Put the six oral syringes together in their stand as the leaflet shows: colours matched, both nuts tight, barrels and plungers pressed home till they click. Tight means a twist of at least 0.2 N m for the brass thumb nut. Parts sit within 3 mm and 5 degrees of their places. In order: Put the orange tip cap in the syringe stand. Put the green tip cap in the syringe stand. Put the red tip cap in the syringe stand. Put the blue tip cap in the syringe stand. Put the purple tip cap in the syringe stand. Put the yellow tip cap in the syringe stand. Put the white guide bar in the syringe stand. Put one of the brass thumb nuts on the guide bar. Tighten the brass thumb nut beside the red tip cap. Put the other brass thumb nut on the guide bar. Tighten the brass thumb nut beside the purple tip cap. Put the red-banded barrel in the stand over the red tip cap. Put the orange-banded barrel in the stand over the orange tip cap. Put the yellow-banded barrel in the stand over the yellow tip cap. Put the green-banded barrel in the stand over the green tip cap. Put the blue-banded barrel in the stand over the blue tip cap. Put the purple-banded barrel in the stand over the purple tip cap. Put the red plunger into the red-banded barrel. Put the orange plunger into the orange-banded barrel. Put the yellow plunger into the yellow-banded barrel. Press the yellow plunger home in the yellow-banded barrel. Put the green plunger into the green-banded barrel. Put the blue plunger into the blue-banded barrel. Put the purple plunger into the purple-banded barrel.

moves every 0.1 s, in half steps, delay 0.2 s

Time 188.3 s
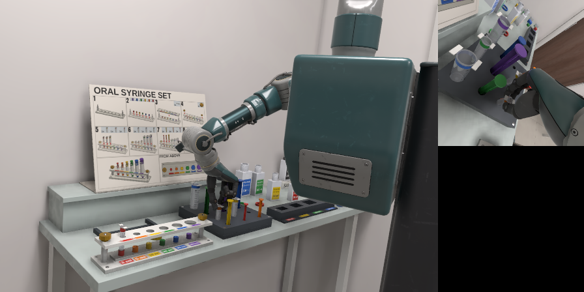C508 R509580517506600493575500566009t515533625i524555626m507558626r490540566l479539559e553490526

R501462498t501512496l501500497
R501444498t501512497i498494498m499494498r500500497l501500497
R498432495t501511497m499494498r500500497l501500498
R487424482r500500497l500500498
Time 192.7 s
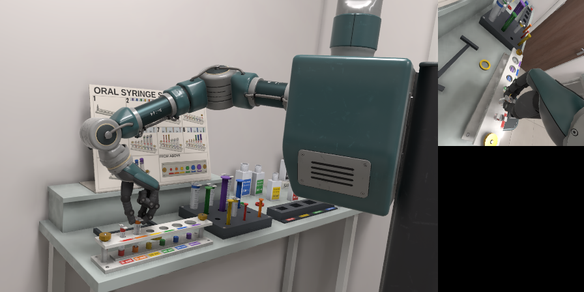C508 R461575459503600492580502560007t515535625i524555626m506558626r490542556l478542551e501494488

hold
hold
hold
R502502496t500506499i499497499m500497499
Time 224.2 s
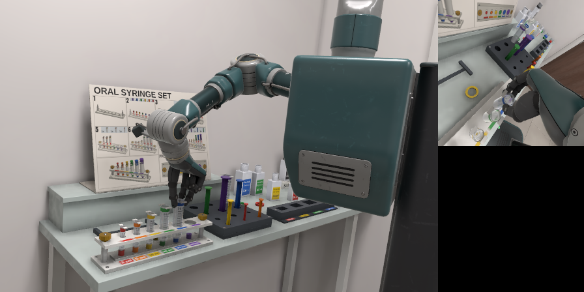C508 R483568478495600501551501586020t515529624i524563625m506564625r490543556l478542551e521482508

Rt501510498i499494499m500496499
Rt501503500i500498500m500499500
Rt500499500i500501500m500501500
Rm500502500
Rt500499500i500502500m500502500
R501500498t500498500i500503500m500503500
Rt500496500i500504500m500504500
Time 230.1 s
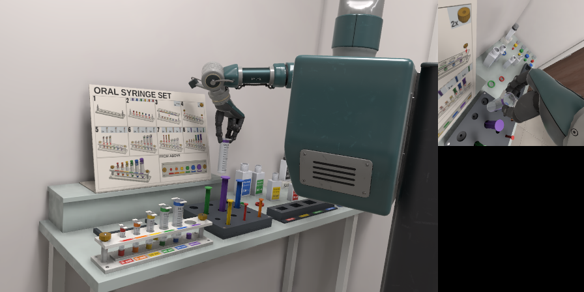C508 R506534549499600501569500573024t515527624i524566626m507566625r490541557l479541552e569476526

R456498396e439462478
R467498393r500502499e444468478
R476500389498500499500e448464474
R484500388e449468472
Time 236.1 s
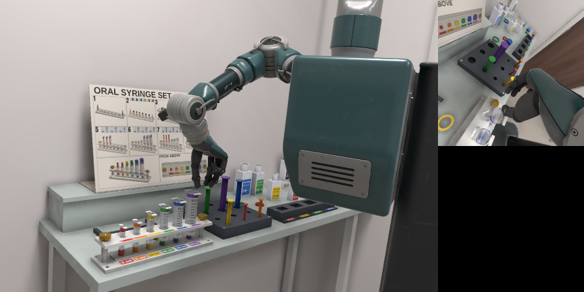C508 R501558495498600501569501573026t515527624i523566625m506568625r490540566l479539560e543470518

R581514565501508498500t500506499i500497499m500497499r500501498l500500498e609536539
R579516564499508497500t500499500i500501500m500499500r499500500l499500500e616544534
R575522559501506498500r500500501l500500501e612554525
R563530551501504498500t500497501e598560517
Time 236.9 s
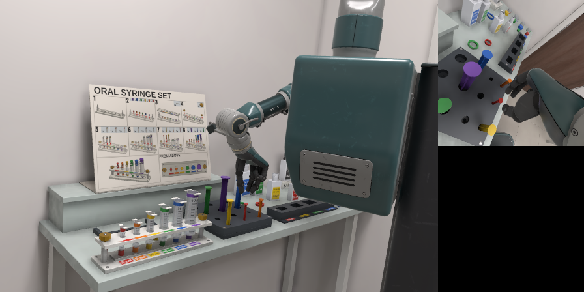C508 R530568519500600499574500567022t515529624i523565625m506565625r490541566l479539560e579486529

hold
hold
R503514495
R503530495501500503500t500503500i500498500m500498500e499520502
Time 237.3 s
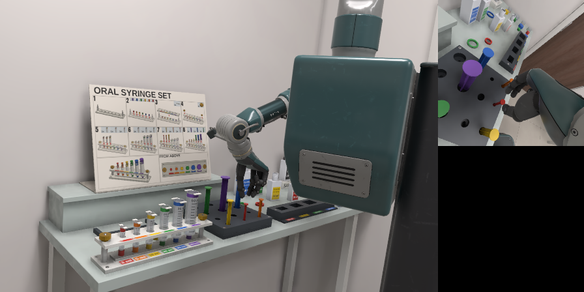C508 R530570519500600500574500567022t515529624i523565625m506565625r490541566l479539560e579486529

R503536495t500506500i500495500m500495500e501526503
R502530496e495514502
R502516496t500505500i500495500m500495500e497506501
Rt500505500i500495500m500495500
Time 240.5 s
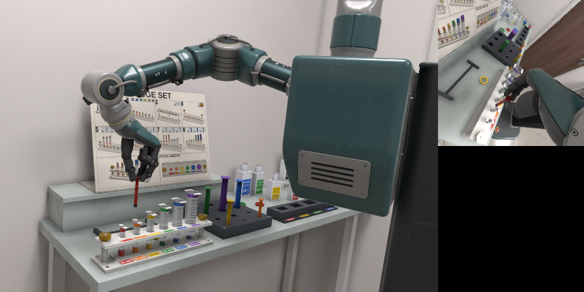C508 R456552456500600501574500567005t515537624i524558626m506556625r490543556l478542551e500478482

R499522493e495534502
Rt503510497i498493497m500497499
hold
hold
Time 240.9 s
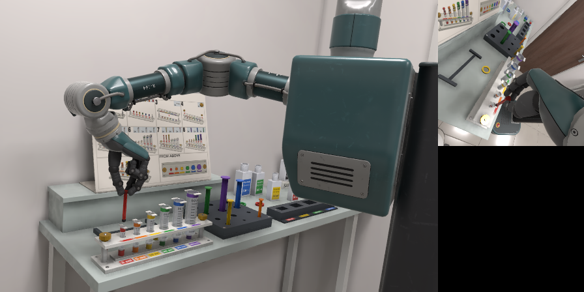C508 R454556453500600500574500567005t515537624i524558626m506556625r490543556l478542551e499486481

hold
R502502496504492502500e499512502
R503504495508486502500e497522501
R504506493510482503500e497526501
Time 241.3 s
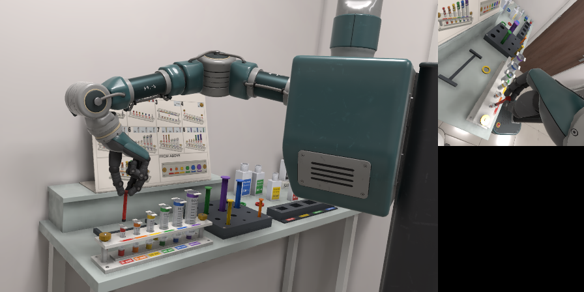C508 R454556453499600500574500567005t516537624i524558625m506556625r490543556l478542551e499487481

R502504492508484502500e499526502
R502504496505490503500e499518502
R501502498
R501506498
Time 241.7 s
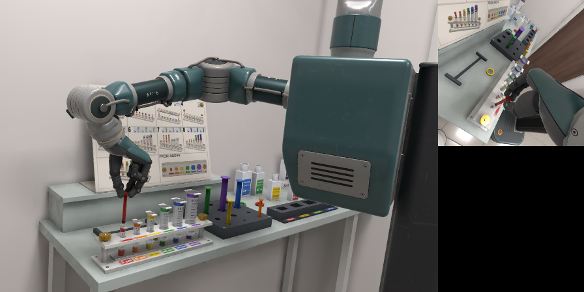C508 R454557452497600506566498575005t516537624i524558625m506556625r490543556l478542551e498491482

R502508496
R501508498t501510497m500498499
R501506498
R501506498
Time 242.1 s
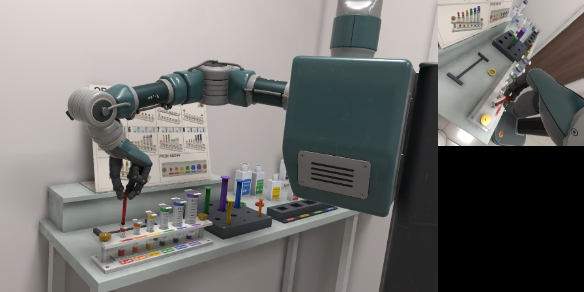C508 R454559452496600506565498576005t516537624i524558625m506556625r490543556l478542551e498492481

R503506499e499518502
R503504499
hold
hold
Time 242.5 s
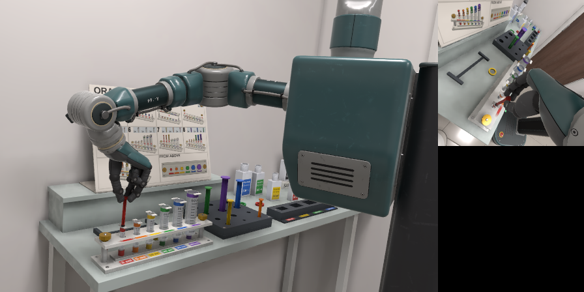C508 R454560452496600506565498576005t515537624i524558625m506556625r490543556l478542551e498494482

R502518496
R502538496e496532498
R501548498
R501544498e499546497
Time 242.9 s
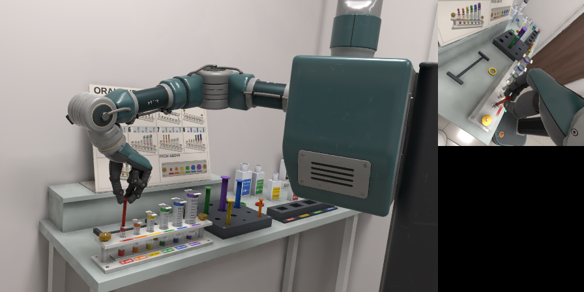C508 R455563452496600506565498576005t515537624i524558625m506556625r490543556l478542551e498497482

R501532498e501538498
R501522498e501528498
R501514498e501518498
R504512497e499514497
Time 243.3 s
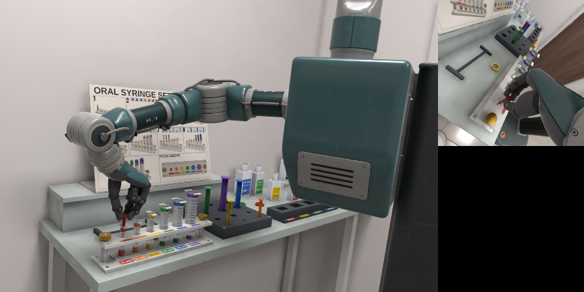C508 R454571452497600506565498576005t515537624i524558625m506556625r490543556l478542551e498504481

R503506499e502508501
hold
hold
hold
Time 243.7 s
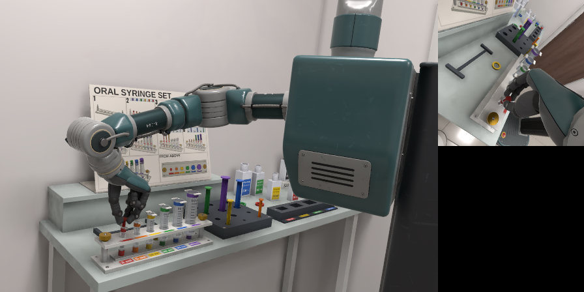C508 R455573452496600506565498576005t515537624i524558625m506556624r490543556l478542551e498506482

R501500498
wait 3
Rt501509497m500499500
Rt500504499i499497499
Rt500499500i500501500m500500499
Ri500501500m500501500
Rt500499500i500502500m500502500
Rt500498500i500502500m500503500
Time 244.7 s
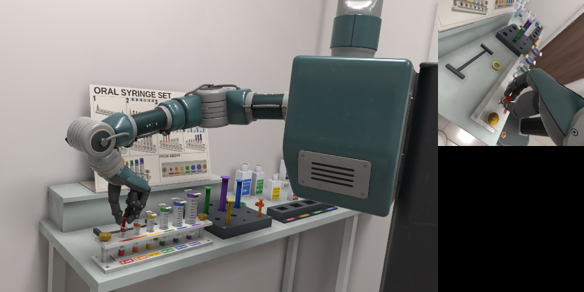C508 R454573452496600506565498576008t515535625i524559625m506557624r490543556l478542551e498506482

Rt500496500i500504500m500504500
Rt500495500i500504500m500505501r500500503l501498502
Ri500502500r500499504l500499503
Rr500498507l501498505
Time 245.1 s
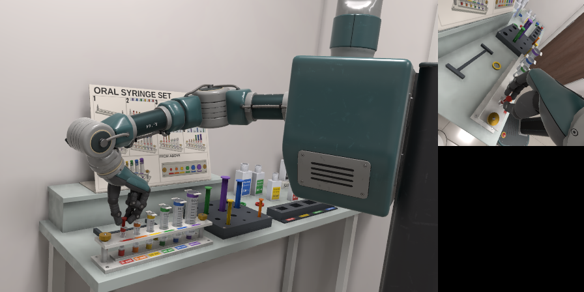C508 R454573452496600506565498576016t514532625i524563625m506561625r490543557l478542551e498506482

R501498498m500501500r500499504l500499503
R501486498m500501500r500501503l501498503
R502468496r500500502l501499503e499470502
R508446507500494500500r500500502e500436509
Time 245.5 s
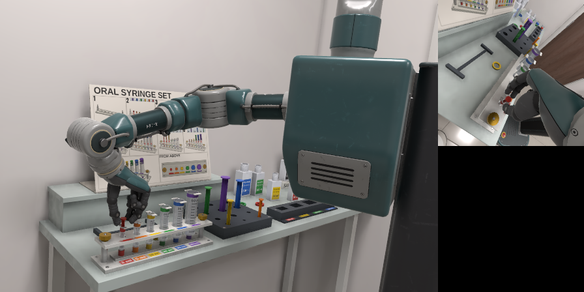C508 R454572452496600506565498576019t514530625i524564625m506563625r490541563l478539556e498506482

R518430521500488500500i500501500m500501500e510404519
R534436546501480498500t501498500i500502500m500502500r500499501l500500501e528388536
R551458569499470497500i500502500m500502500r500499501e547390551
R560478583499464497500t500498500e562418566
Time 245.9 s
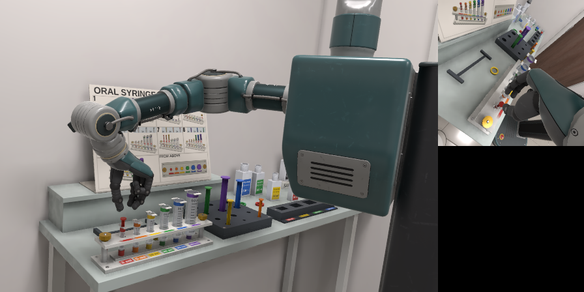C508 R457561455496600506561498580020t515530625i524564625m506564625r490541565l479539559e501488486

R562488586499462497500r500500501e572448573
R560492585499462497500e578466574
R560492583499462497500
R562494578501462498500
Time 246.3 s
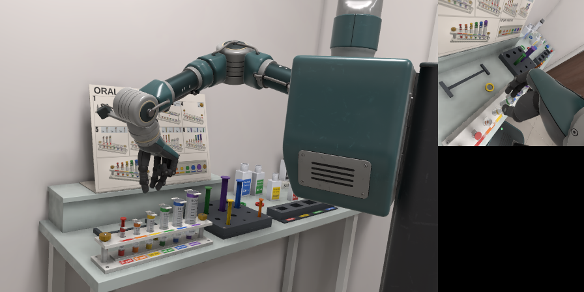C508 R469557473496600504538498593023t515528625i524566625m506566625r490540566l479539559e516474501

R566494575501464498500e602496572
R569494574501464498500e615502570
R570496572501462498500e624502561
R573494567501462498500e637512554
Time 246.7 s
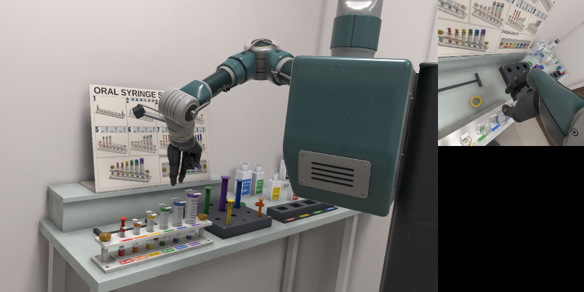C508 R482555490497600502511498599024t515528625i524566625m506566625r490540566l479539559e538472517

R577494563501462498500e657542551
R582496559501464498500e672560540
R583496557501464498500e681574519
R586494552503462499500e696584496
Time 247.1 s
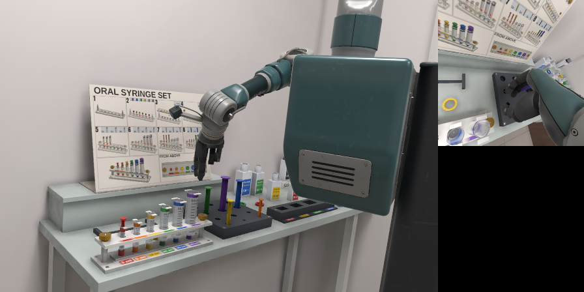C508 R500554507498600501480499598024t515528625i524566625m506566625r490540566l479539559e570479527

R589494549503462499500
R592498548501462498500
R593500546501462498500
R593510546501462498500
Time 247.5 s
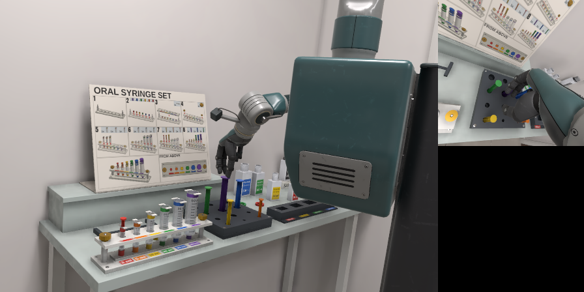C508 R516554517498600501457499590024t515528625i524566625m506566625r490540566l479539559e610497522

R593522546501464498500
R581540540501468498500
R565558531503474499500
R540558519503484499500
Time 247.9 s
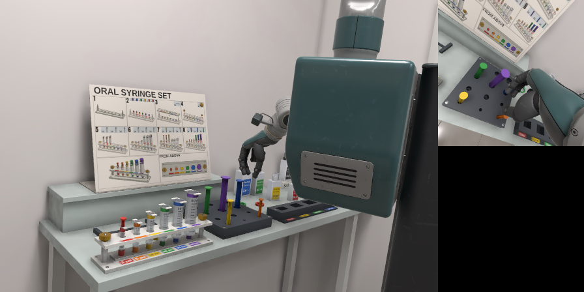C508 R538558528500600499432500574024t515528625i524566625m506566625r490540566l479539559e637513500

R518546510500494500500
R502526501500498500500
hold
R499500497
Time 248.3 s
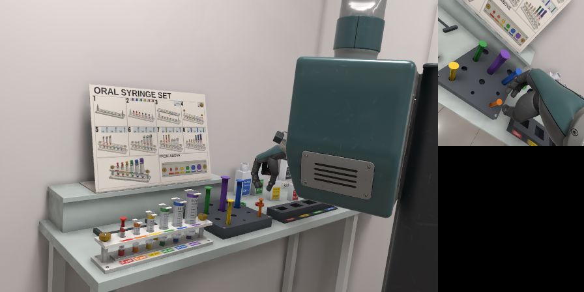C508 R543568531500600500427500568024t515528625i524566625m506566625r490540566l479539559e642513494

hold
R499500497
R497508496
R497518496
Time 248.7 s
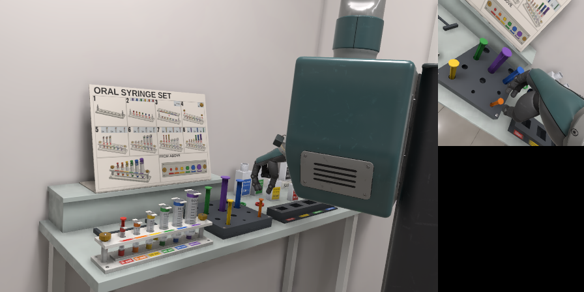C508 R543568531500600500427500568024t515528625i524566625m506566625r490540566l479539559e642513494

R497526496e493488508
R496528495t500502500i500499500m500499500e493480512
R497526496t500506500i500495500m500495500e492488510
R499522497i500495500e495498504
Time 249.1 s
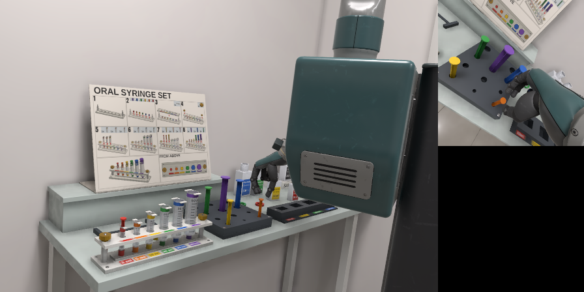C508 R543572530500600500427500568024t515528625i524566625m506566625r490540566l479539559e641511496

R498512499500500500500t500505500i500494500m500495500e496502503
Rt500505500i500494500m500495500
Rt500505500i500494500m500495500
Rt500500499i500499500m500495500
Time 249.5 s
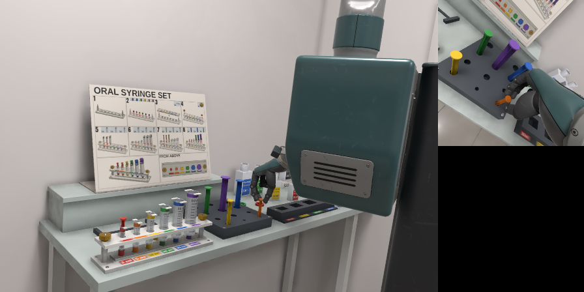C508 R542576531500600500427500568011t515534625i524559626m506559625r490540566l479539559e640511497

Rt500503499i499498499m500499499
Rt501508498i499495499m500498499r500500499
R499486497t501513497i499493498m500497498r500500497l500501498
R499468497t501513496i499492497m500496498l501500497
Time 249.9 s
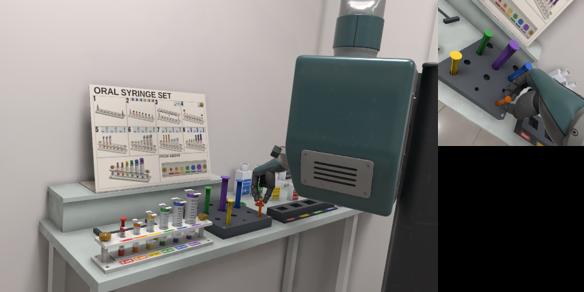C508 R542576530500600500427500568009t515534625i524558626m506557625r490540566l479539559e640511497

R497444496m500495498r500500497l501501497
R493426496r500500497l501501497e502500496
R464428487t503511497r500500497e479500525
R428444477
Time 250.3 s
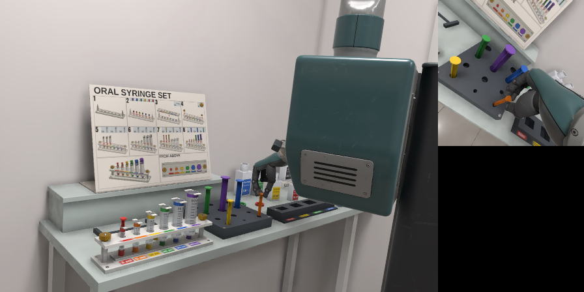C508 R542568530500600500427500568006t514536624i525557626m506557625r490540563l479539556e641510496

R402464471i498494498r500500497l500500498
R392480468
R391486466
R395488463r500501498l500501498
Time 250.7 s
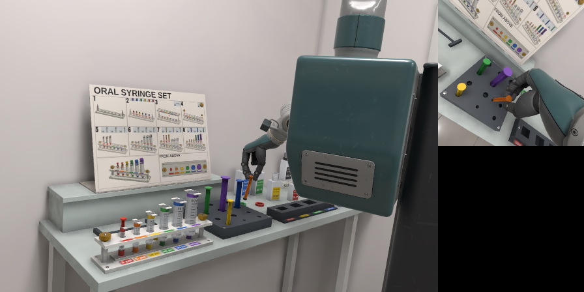C508 R527557526500600500427500568006t515536625i525557625m507556625r490540559l479540553e625504512

R397486459500500500500
R400484454
R404484445r499501499l500501499e377452533
R411484438e379454521
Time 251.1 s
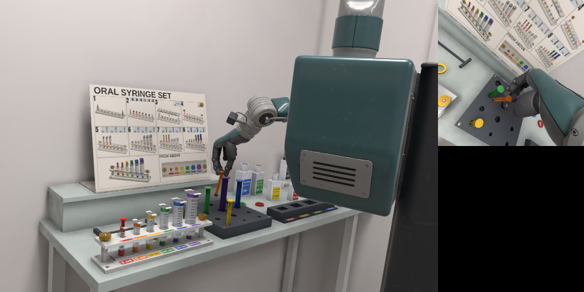C508 R504555518501600500427500568006t515536625i525557626m507556625r490541557l479541551e598493526

R416484429500500500500
R423486419
R431486414
R439486407
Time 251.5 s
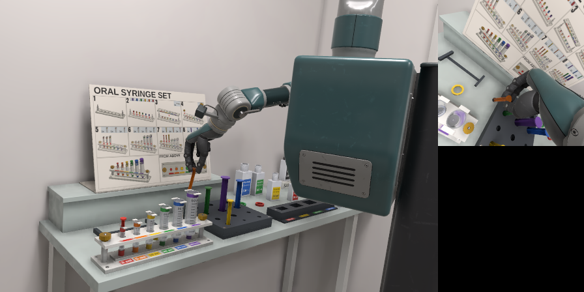C508 R485552505501600500427500568006t515536625i525557626m507556625r490542556l478542551e571484528

R446484402e393474475
R453486399e394472465
R455486398
R456488396
